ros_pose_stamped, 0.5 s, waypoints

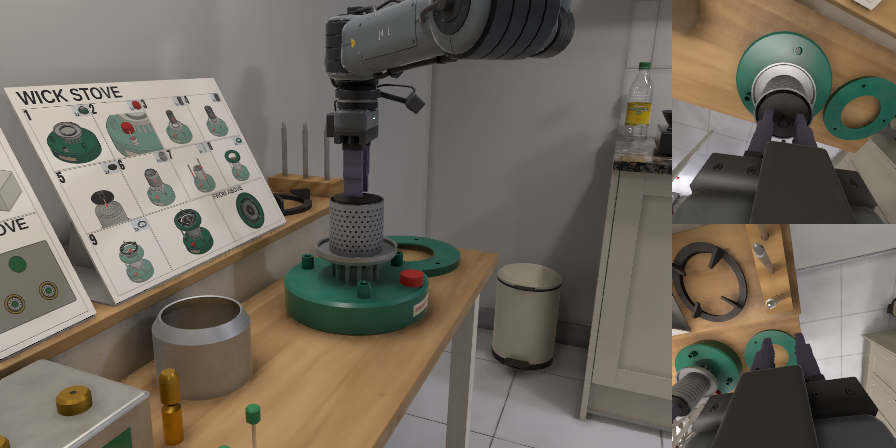R 469 -291 259, 14 1 -99, 7 -100 0, 32. L 288 30 204, 0 0 -100, 24 -97 0, 30. Base. Camera -135 834 400, 48 -83 -27, -87 -50 0
right_pose: {position: {x: 0.4692, y: -0.2909, z: 0.2588}, orientation: {x: -0.997, y: -0.034, z: -0.069, w: 0.004}}
right_gripper: {position: 0.0316}
left_pose: {position: {x: 0.2876, y: 0.0299, z: 0.2036}, orientation: {x: -0.992, y: -0.123, z: -0.001, w: 0.001}}
left_gripper: {position: 0.0304}
base: {forward: 0.0000, left: 0.0000, turn_left: 0.000}

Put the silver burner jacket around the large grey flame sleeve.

left_pose: {position: {x: 0.3009, y: 0.0857, z: 0.2512}, orientation: {x: -0.992, y: -0.123, z: -0.001, w: 0.001}}
left_gripper: {position: 0.0604}
base: {forward: -0.0001, left: 0.0001, turn_left: 0.000}
